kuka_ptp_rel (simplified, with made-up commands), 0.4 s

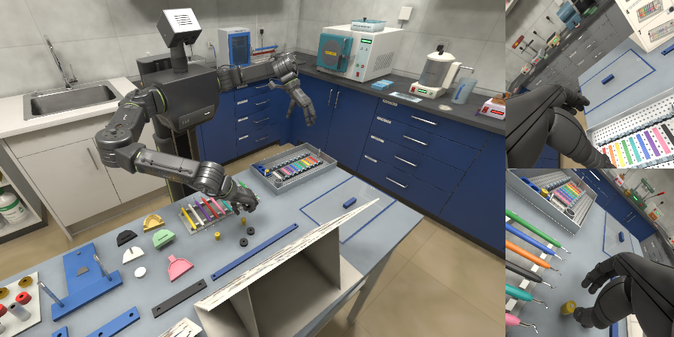R joints 91 45 -98 75 119 -54 -46, 604 -195 64, 0 0 -100, 41 91 0, 27, tips 12 20 105, 20 59 106, 5 59 106, -8 33 55, -18 32 50. L joints 109 51 -90 110 74 -81 61, 539 181 228, 0 0 -100, -100 0 0, 81, tips 13 10 103, 18 -89 104, 3 -90 105, -11 -90 102, -24 -88 86. Torso joints 681. Base. Camera 1005 -582 647, -55 59 -60, 73 68 0

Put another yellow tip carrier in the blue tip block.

R: PTP_REL {A1 -2.23, A2 -0.51, A3 0.29, A4 -1.62, A5 0.08, A6 1.01, A7 -1.94}
R: GRIP(29.4)
R: SET_thumb({thumb_x 1.0, thumb_y -1.1, thumb_z 0.0})
R: SET_index({index_x 0.2, index_y 1.2, index_z 0.0})
R: SET_middle({middle_x 0.0, middle_y 1.9, middle_z 0.0})
